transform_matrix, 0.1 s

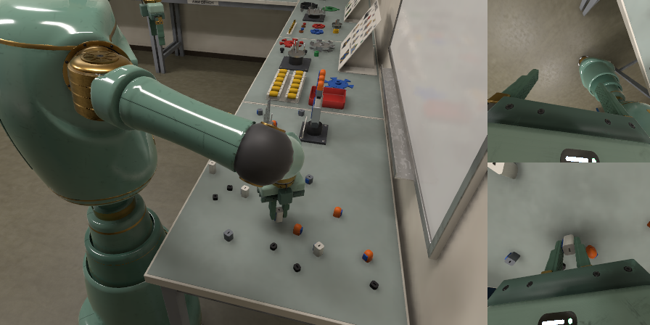R 398 -307 40, 0 1 -100, 98 -20 0, 21. L 293 437 304, 0 0 -100, 0 -100 0, 110. Base. Camera 46 -850 711, 33 72 -61, 91 -42 0
right matrix: 0.198 0.980 0.005 0.398 0.980 -0.198 0.007 -0.307 0.008 0.003 -1.000 0.040; gripper: 0.021
left matrix: 1.000 -0.001 -0.003 0.293 -0.001 -1.000 -0.001 0.437 -0.003 0.001 -1.000 0.304; gripper: 0.110
base: 0.000 0.000 0.000

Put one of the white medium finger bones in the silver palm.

right matrix: 0.236 0.972 0.005 0.403 0.972 -0.236 0.007 -0.291 0.008 0.003 -1.000 0.082; gripper: 0.000
left matrix: 1.000 -0.001 -0.003 0.292 -0.001 -1.000 -0.001 0.438 -0.003 0.001 -1.000 0.304
base: 0.000 0.000 0.001
